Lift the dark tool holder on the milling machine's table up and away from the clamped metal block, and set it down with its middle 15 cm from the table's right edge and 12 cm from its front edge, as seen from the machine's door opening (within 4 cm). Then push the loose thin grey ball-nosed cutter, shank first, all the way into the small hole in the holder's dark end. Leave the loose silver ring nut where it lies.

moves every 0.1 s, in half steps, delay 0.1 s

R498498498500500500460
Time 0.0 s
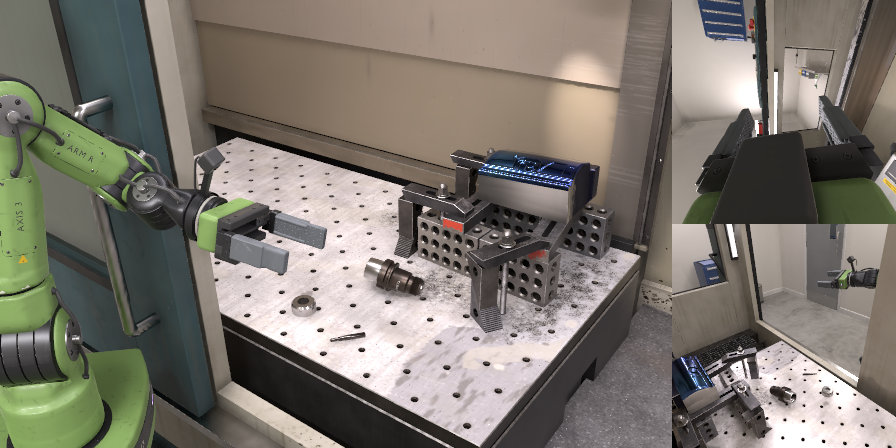C530 R483623445588512455542522588094e391577462

R508504499512498499460
R526516505530494499460
R541528507546490499500
R549534510556488502460
R551536512564490503469
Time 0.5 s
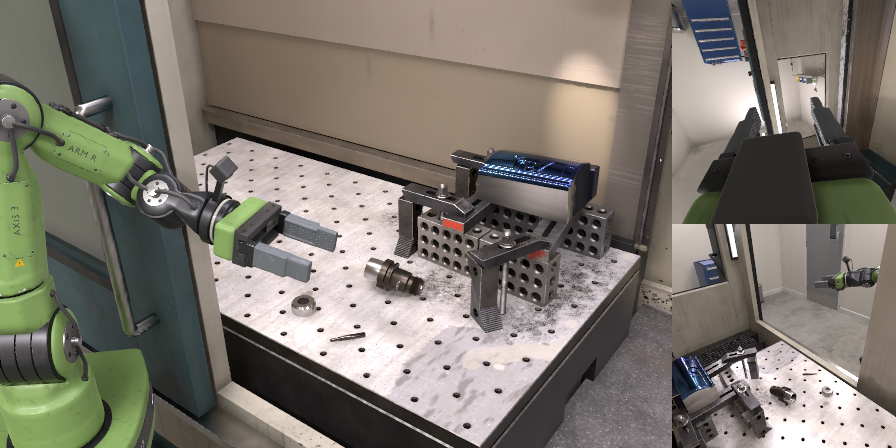C530 R491628447591524465537495593058e393577457

R551536514566492506500
R551534516563494509500
R550534518563496511500
R550534522565498514500
R545538527564502517500
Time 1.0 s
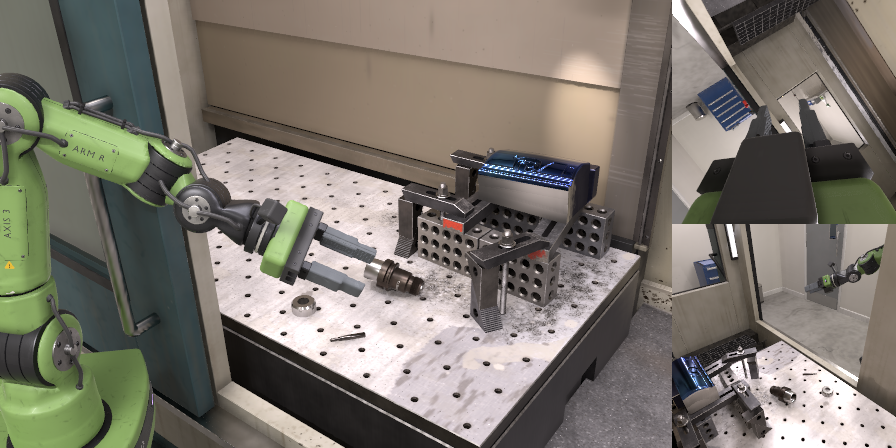C530 R505638451589545488537447577042e398578460

R541540533562504521500
R535544542560504523500
R531546550560506525500
R525550559559510527500
R520554571557510531500
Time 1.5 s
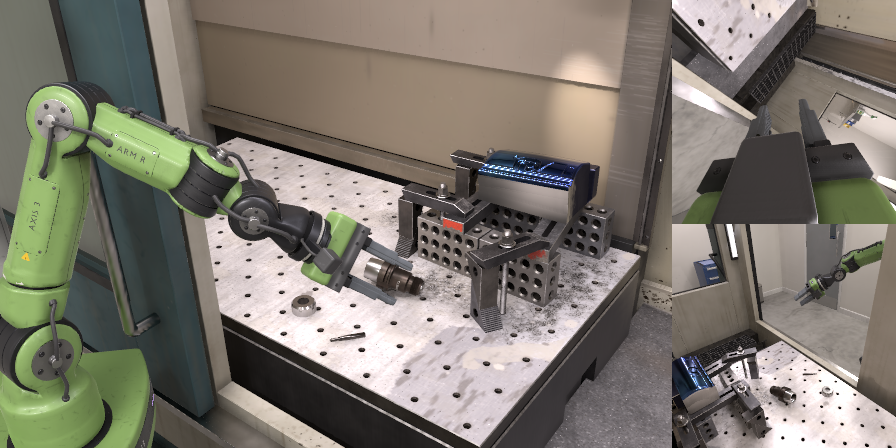C530 R515650463578562512554425537042e414584467

R515556582557510533500
R509560596554512534500
R502564609552514536500e558540525
R496568620548516538500
R492568626546516539500
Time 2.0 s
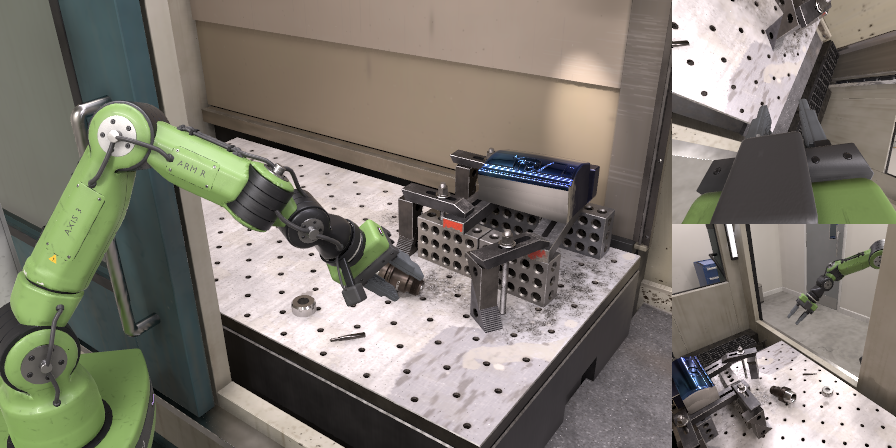C530 R518667490560572536578438495042e430593472

R487568627542516541500
R487566627539516543500
R487566627537516545500
R487568627535516546500
R488566625531516548500
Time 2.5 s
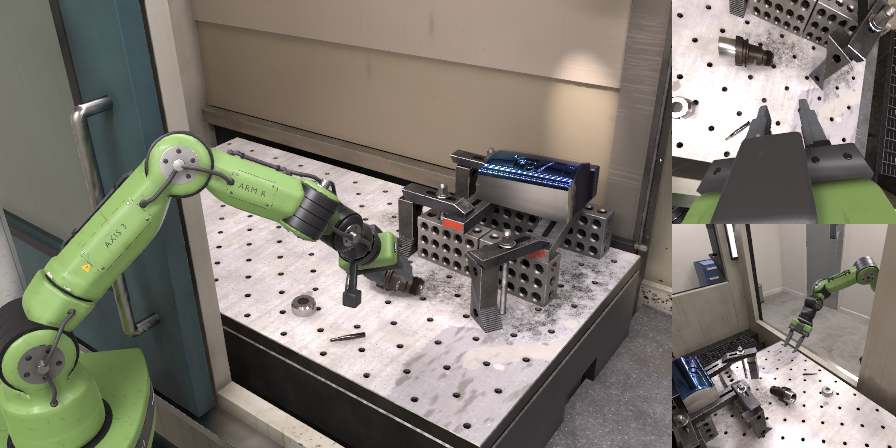C530 R516685524537575555592480467042e443609478

R488564623529516548500
R487556609525514543500
R490544587520512537500
R494526556511508523500
R497510522505504509500
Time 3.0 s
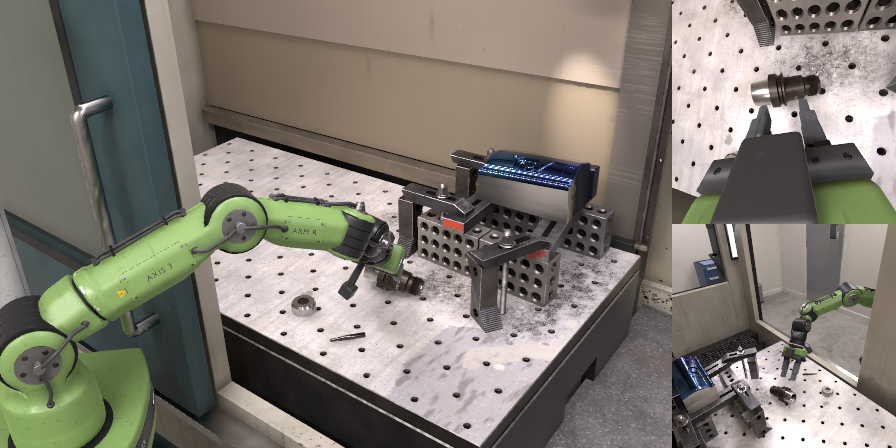C530 R514698549517574566588518456042e454629480

hold
hold
hold
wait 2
R496494496
hold
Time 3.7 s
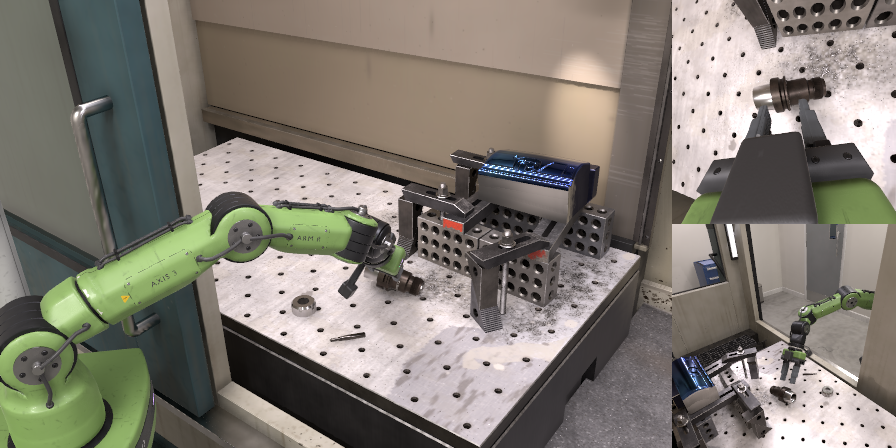C530 R514699550517573566587520456042e455632481

hold
hold
R497508510
R495518522502502500500
R497522526
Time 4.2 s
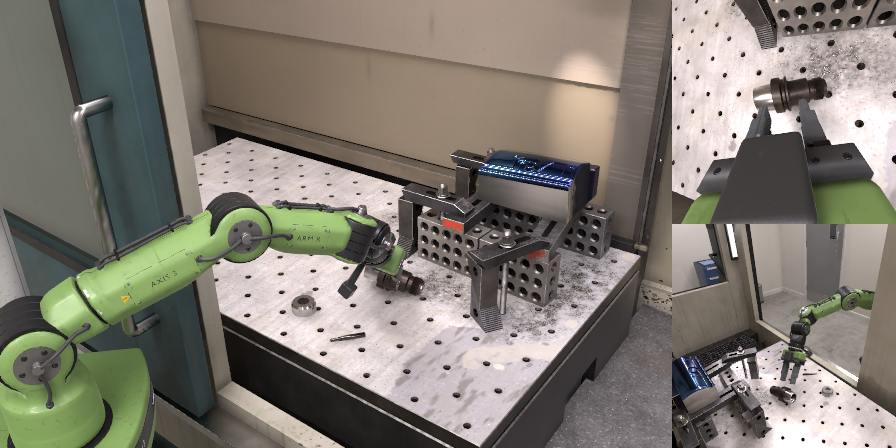C530 R514701552517573566587520455042e455634482

R502520520
R501510510
hold
hold
R498496496500500500460
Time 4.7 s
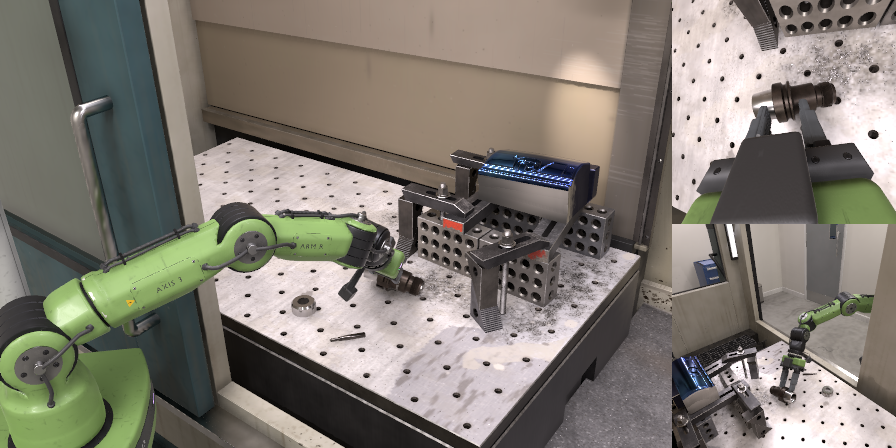C530 R514704556517573567587521455042e456638483

R498496498500500500460
R498498498500500500460
hold
hold
R498496496500500500473
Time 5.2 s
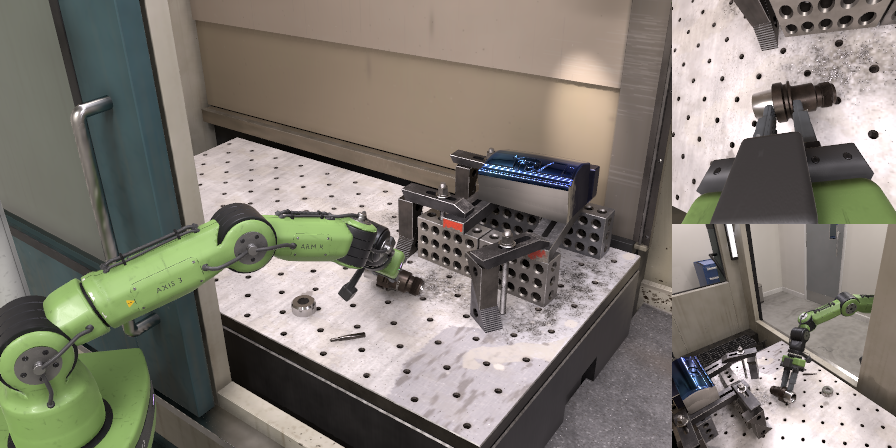C530 R514704556517573566587521455026e456639483

hold
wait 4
R484476484
R469456468
R460434459502502498500
R463428451500506498500
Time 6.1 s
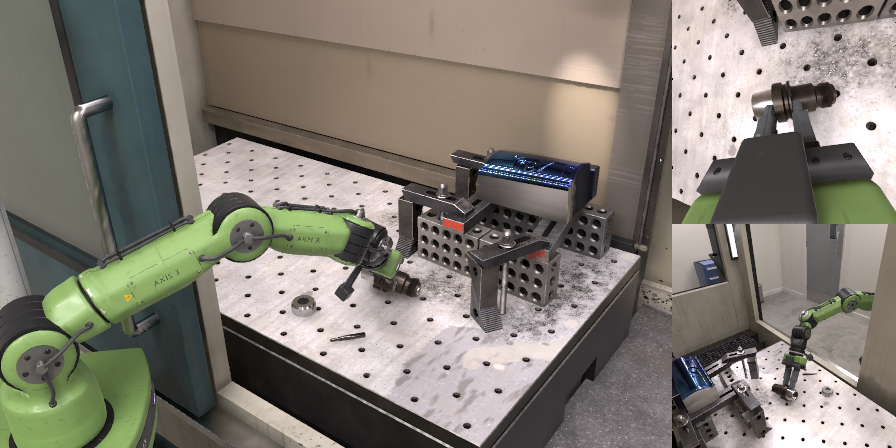C530 R511700551517574566586521454026e452626482

R479442441498516502500e465426492
R496460431496526504500
R512478429495532506500
R520486434496534504500
R526492433496536504500
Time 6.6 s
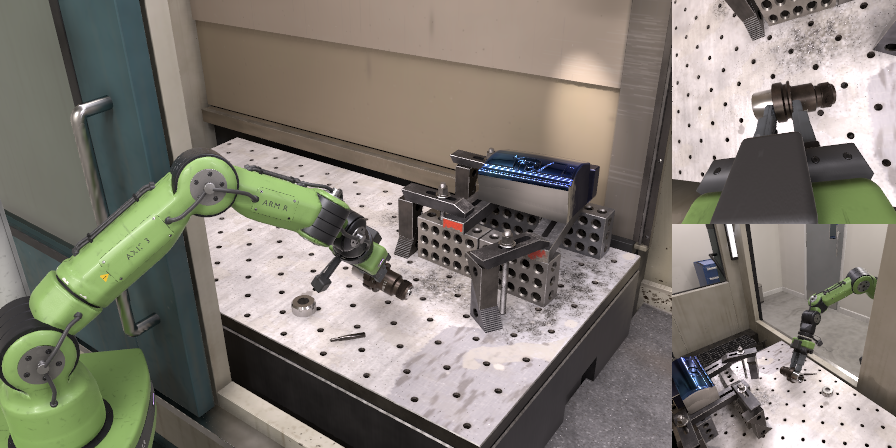C530 R508692535526578557574522437026e444612480

R526494435498538502500
R526496435498538502500
R524496432498538500500
R524496432498538500500
R524496434498536500500
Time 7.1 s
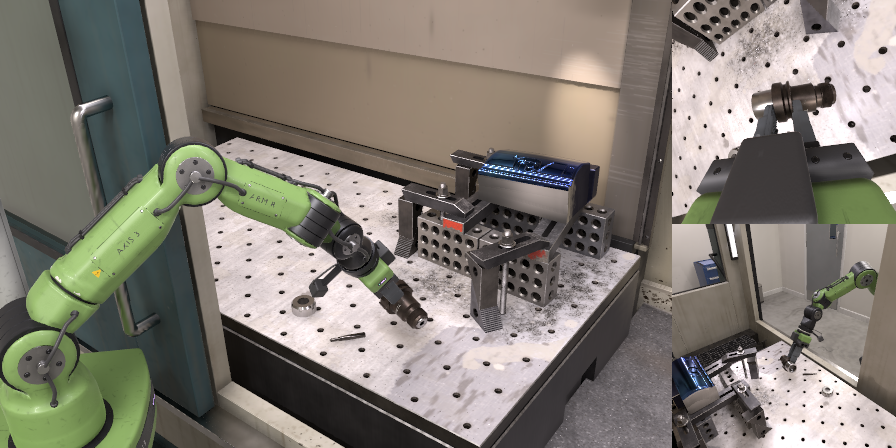C530 R515693520540581544550521416026e442608479

R524494432498536498500
R524494432500538496500
R524496432500538496500
R521496436500536496500
R518496446501530494500
